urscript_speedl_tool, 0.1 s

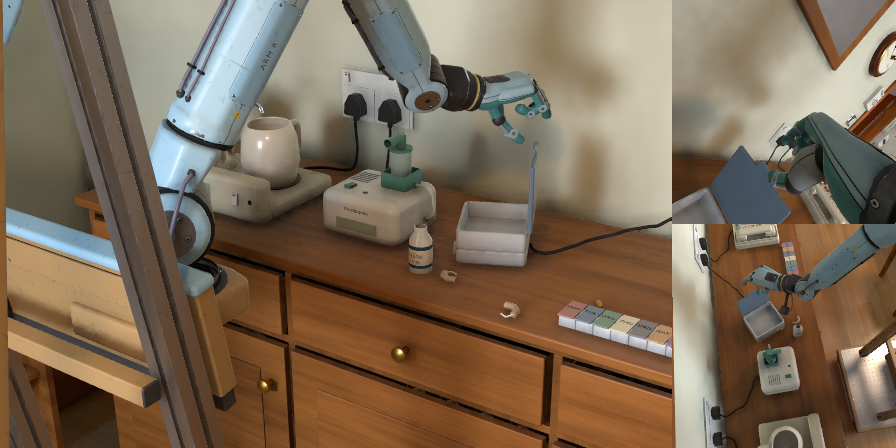R 310 553 1694, 53 82 22, 76 -58 30, 27, tips 14 17 124, 15 76 125, 6 43 74, -10 41 66, -21 39 60. Camera 1641, -1 39 92, 100 3 0

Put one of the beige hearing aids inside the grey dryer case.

speedl(in_tool([-0.163, -0.155, 0.000, 0.40, -0.16, 0.25]), a=5)
rq_move(182)
set_thumb([0.000, 0.000, 0.000])
set_index([0.000, 0.000, 0.000])
set_middle([0.000, 0.000, 0.000])
set_ring([0.000, 0.000, 0.000])
set_little([0.000, 0.000, 0.000])
